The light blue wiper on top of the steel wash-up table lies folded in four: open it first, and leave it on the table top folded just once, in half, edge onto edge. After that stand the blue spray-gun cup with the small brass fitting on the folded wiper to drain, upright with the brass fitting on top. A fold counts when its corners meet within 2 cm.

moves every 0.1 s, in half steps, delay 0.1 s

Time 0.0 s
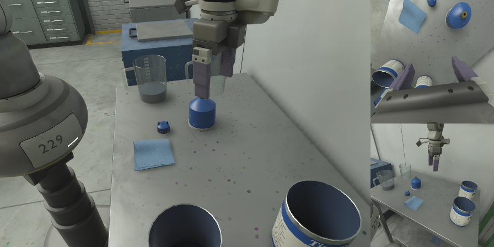C538 R512561360500600500556500583094e443455374

hold
R490508503500494500500
R473522506498486500500
R455538508496476502500
R441548511494468501500
R435554512492462501500
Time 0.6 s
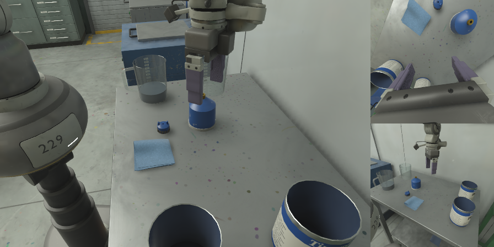C538 R505567362500600498545502589094e442454375

R433556514492462501500
R434556514494462501500
R434556514494462501500
R435556512494462501500
R433556512494462503500
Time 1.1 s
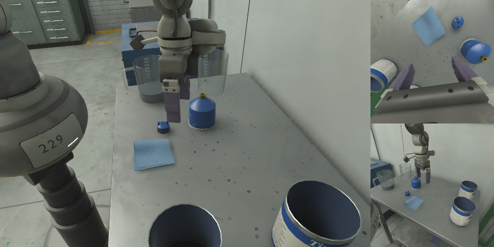C538 R490581365501600492515508599094e441453376

R433558512494462503500
R434560514494462501500
R441568513494466501500
R449578512494470501500
R465578507496480502500
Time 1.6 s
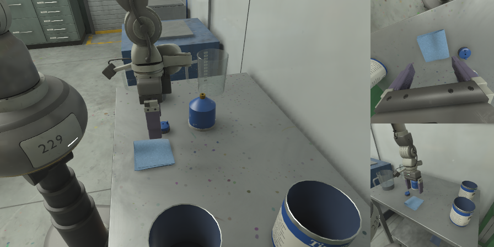C538 R475596368502599487486513598094e448458382

R482570502
R492548499
R498524500
hold
hold
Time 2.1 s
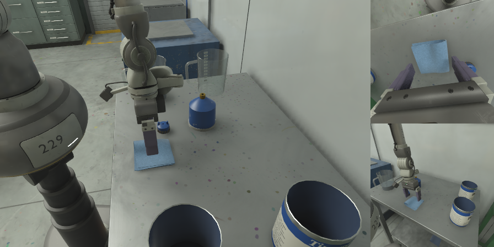C538 R473606368502599486482514597094e455466386

hold
R500502500
R500510502500498500500
R500522502
R500530502
R500530502
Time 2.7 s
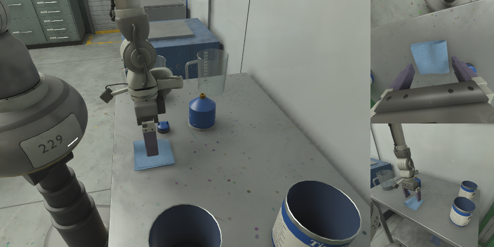C538 R473609368502599486481514597094e458469387

R500524500
R500516498
R503508488
R504502478
R507500462
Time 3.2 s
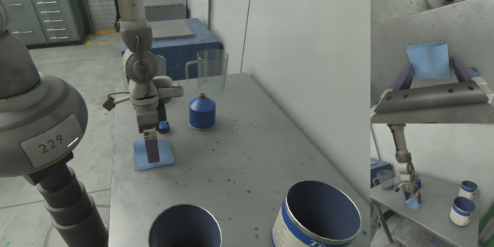C538 R473613367503599486481514597094e461472387

R508500451
R511500441
R512498435
R512498435
R512498437
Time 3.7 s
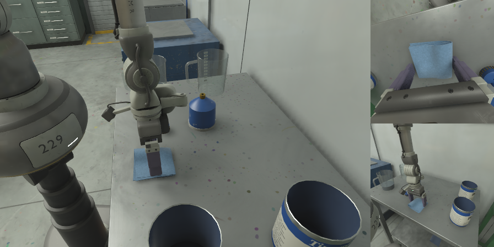C538 R476613355502599487481514597094e461473374

R511500445
R508498457
R504490476502500500500
R501480492504500500496
R500470500508500501500
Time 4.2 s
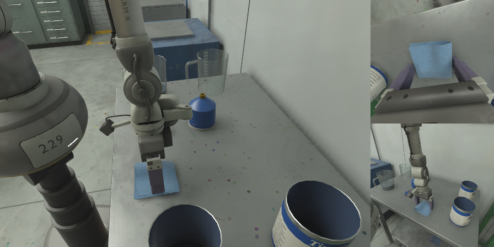C538 R478613345502599487481513597094e458472364

R500468496512500503481
R503478484518500504500
R506492472520500504490
R505508466518500504500
R505518468514500501500
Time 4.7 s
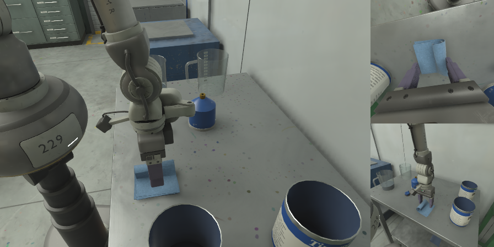C538 R478608342500600498481502598065e449470345

R504516480
hold
hold
hold
hold
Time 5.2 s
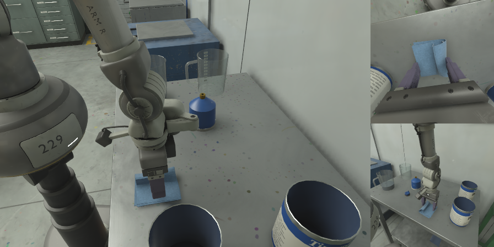C538 R479610338500600503480497598065e448473340

R497494510
R496488522
R496478524
R496470518
R498466502
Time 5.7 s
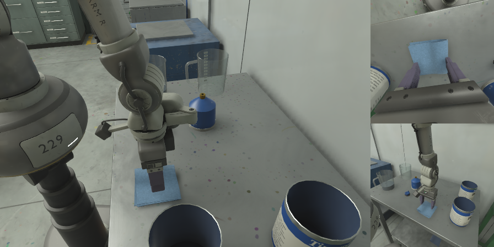C538 R478607342500600503480497598065e447470343

R501470490
R503480488
hold
hold
hold
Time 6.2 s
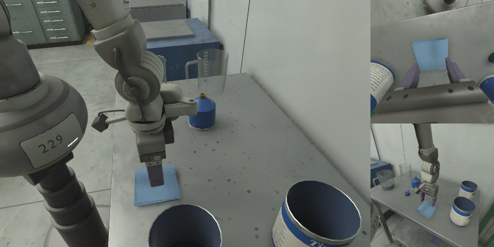C538 R479603340500600503481497598065e444467342

R499508490502502500500
R498516478502504500500
R498528472
R498534474
R500532482
R499524490
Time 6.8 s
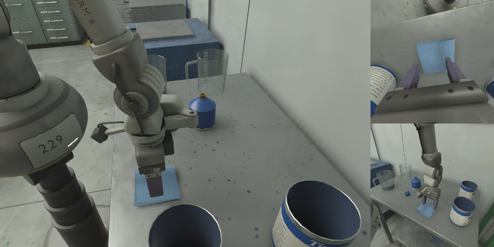C538 R478608336499600504482496598065e445473337

R498512496498500500500
hold
hold
R500500500
hold
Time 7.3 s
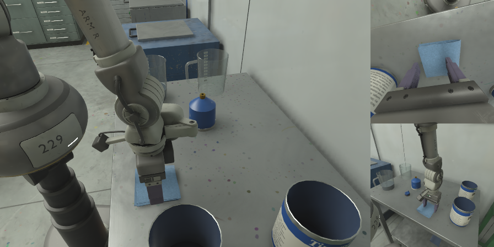C538 R478611335499600503482497598065e447474337

hold
R500504500
R500508500
R500512500
R500512500
R500512500
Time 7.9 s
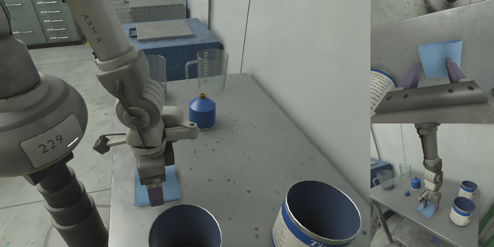C538 R478613335499600503482497598065e448475337

R500512502
R500512502
R498512502
R498512500
R500498500
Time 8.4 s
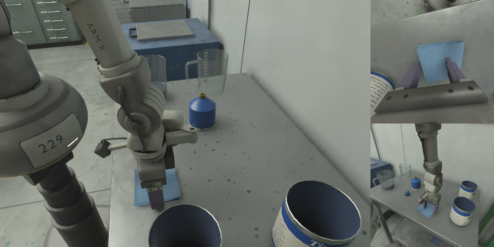C538 R478615335499600504482496598065e449477336

hold
hold
hold
hold
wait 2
R498502500
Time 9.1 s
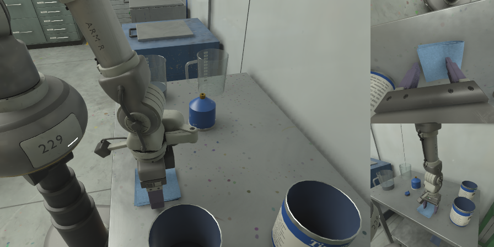C538 R478614335499600504482496598065e449477337

R500502498500498500491
R501504494
R501504490500500500482
R501502488
R501502488500500500478
R503502486
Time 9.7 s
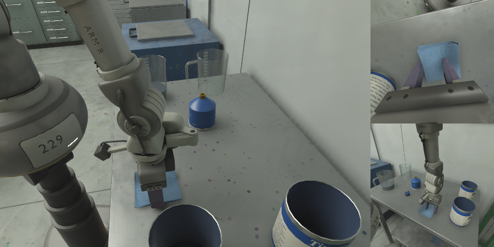C538 R479615333499600504482496598038e448478335

R503502486498500500490
R503502486
R501504488500500500490
R501504488500500500500
R501502486500500500491
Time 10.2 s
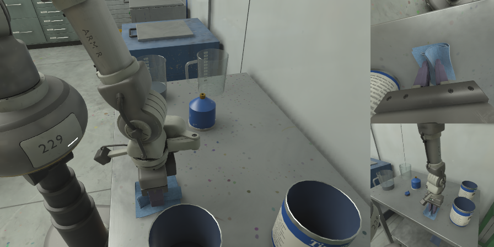C538 R479615330499600504482496598018e447478333

R503502486
R503504488500500500495
R501502488500500500495
R501502490
R501504492
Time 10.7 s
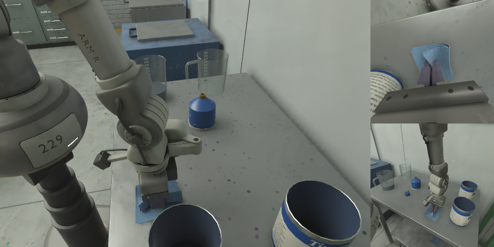C538 R480615328499600504482496598008e446479331

hold
hold
hold
R499478506494500497500
R497456514490500497500
R496438526488500497500
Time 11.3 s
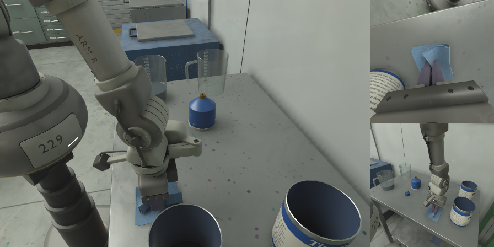C538 R480613327500600502482498598008e446476334

R493436538488500499500
R492442547484500499500
R489452555480500498500
R489466561476500496500
R488480563474500496500
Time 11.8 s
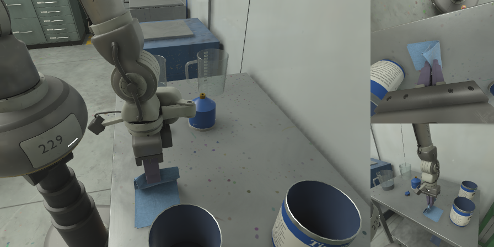C538 R478600337502599490482510598008e447462357

R489496561472500496500
R489510559472500496500
R491522555472500496500
R491528553472500496500
R491538551470500495500
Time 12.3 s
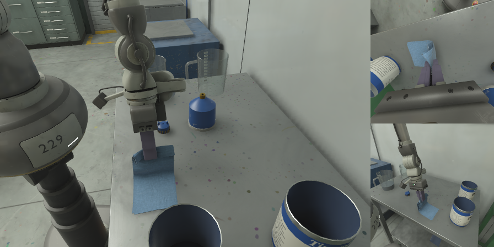C538 R475601351506595470483531594008e456468398

R490544549470498495500
R492546543474498496500
R495540536480498496526
R496526520488500497500
hold
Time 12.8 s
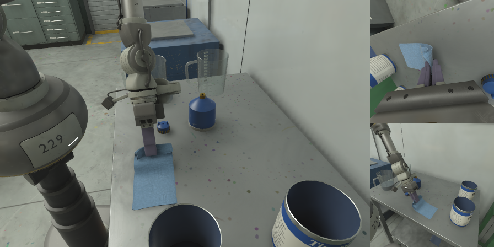C538 R473611361509587452484549586008e455487430

R498502502498500500500
R500500500
hold
R500500500
R497500508508500503500
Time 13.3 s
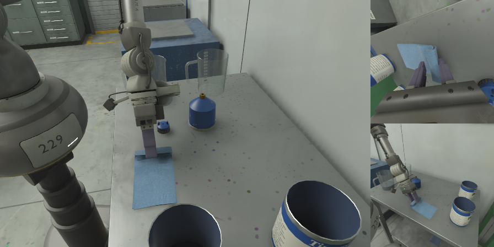C538 R473612362509587451484550585034e454488431

R494502518516500503500
R494502524522500504500
R496500524524500504500
R496498524526500504500
R496496524526500504500
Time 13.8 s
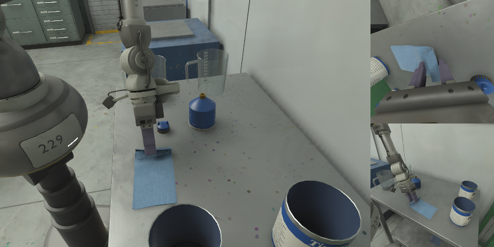C538 R472612366507593463483538591034e457479417

R496494524526500504500
R496490524524500504500
R496486520524500504500
R496478518526500506521
R497460516526500506500
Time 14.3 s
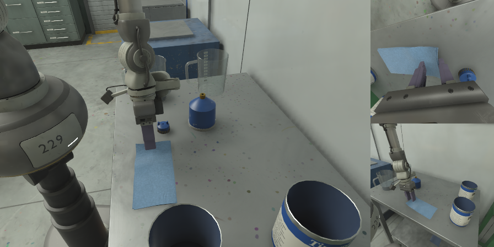C538 R471610371504598481482519596034e457469395

R497442512526500504536
R497434508524500504500
R500438504520500504500
R500458500
hold
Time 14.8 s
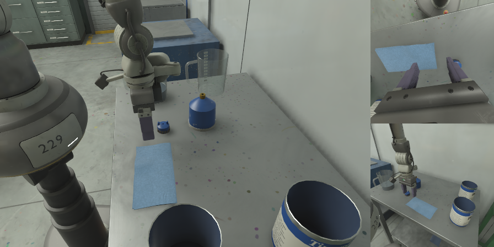C538 R471597373501600498481502598070e446457370

hold
R500500500502502500500
hold
hold
R517486516500500496507
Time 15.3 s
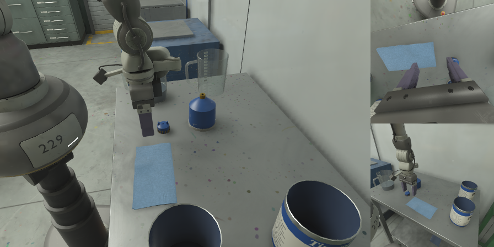C538 R471596373500600500482500598070e445457369

R538472529501502490518
R558458545502504482500
R570452554504506478524
R579456561504506474500
R585464564504506474500
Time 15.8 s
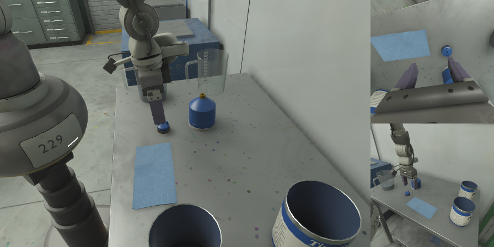C538 R482589382511599501485500599094e441453375

R586480568504506472500
R585494566504506472500
R572502554504506476500
R555502541502504482500
R532502523
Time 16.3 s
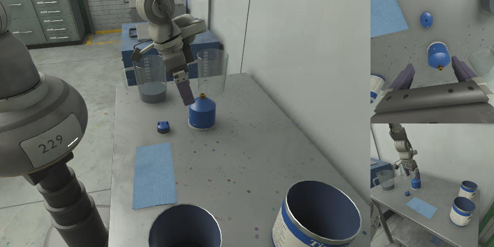C538 R501586396531595503490500599094e444455389

R513500509501502494500
hold
hold
R498500500
R500504502
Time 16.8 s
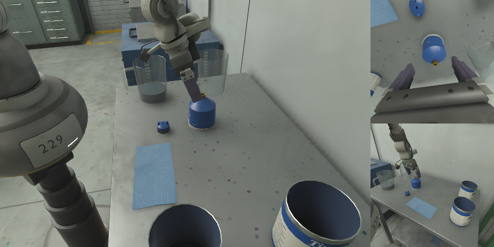C538 R504586398534594503491500600094e444456391

R505522507
R513544511
R521568514
R525578510
R526576506
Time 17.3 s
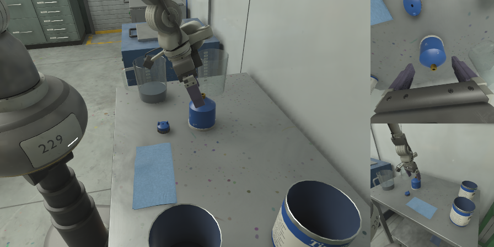C538 R506595400534594503491500600094e453464396

R522566504
R518554502
R516544501
R510526501
hold
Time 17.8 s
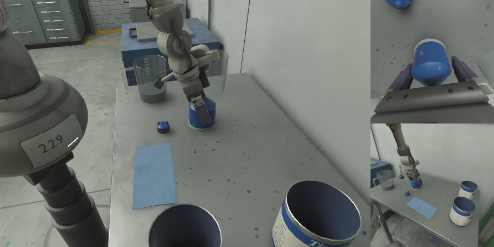C538 R511609401534594503491500600094e461475399

hold
R498500500500500500476
R500500500
hold
hold
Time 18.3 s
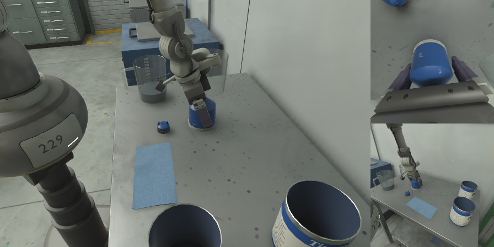C538 R511609401534594503491500600088e461475399

hold
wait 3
R497468494
R489438485
R475418464
R459426442
